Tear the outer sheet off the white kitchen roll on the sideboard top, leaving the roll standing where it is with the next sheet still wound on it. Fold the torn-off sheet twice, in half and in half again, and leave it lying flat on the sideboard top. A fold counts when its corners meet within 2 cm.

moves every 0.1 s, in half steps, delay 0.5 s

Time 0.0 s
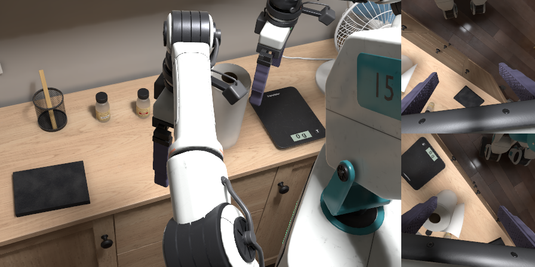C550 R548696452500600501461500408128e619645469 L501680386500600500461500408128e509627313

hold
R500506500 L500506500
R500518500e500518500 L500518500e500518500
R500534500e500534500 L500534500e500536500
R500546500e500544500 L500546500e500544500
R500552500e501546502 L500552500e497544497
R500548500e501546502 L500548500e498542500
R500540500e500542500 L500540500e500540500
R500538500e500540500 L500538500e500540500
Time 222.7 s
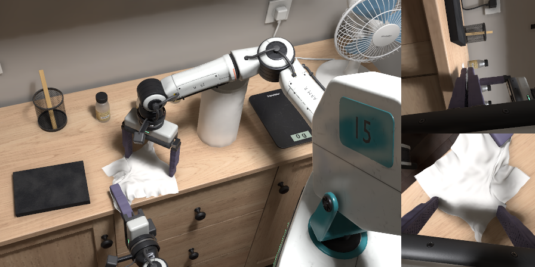C550 R485782456500600500409500542123e556696473 L463777432455505589497400504002e502770297

R472478487500488500484
R469488484500486500500
R469492484500484500484
R467492483500484500500
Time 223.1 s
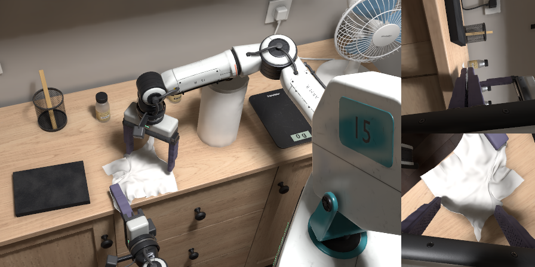C550 R485773455500600500408500540096e556692472 L463777432455505589497400504002e502770297

R467492483500486500500
R474492487500488500500
R482496489500492502500
R491498494500496502500
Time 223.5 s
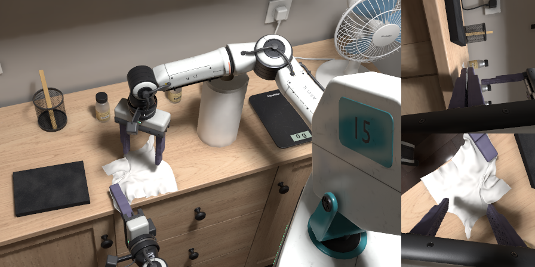C550 R478769452500600500405500530064e551691467 L463777432455505589497400504002e502770297

hold
hold
R498512501500496500500
R498526501500492500500
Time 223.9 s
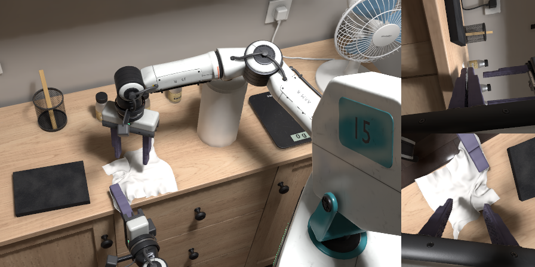C550 R473768449500600500402500522064e546692463 L463777432455505589497400504002e502770297

R498536501500490500500
R500536502500492500500
R500534502
R500530500500498500500
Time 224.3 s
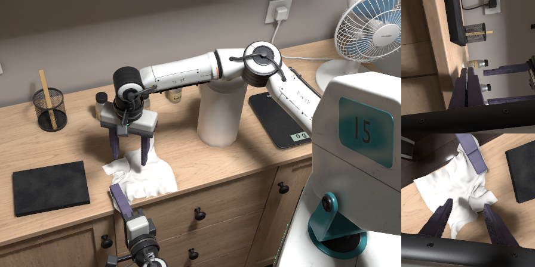C550 R472769449500600500402500520064e545692463 L463777432455505589497400504002e502770297

R500528500
R500526500
R500522500
R500518500
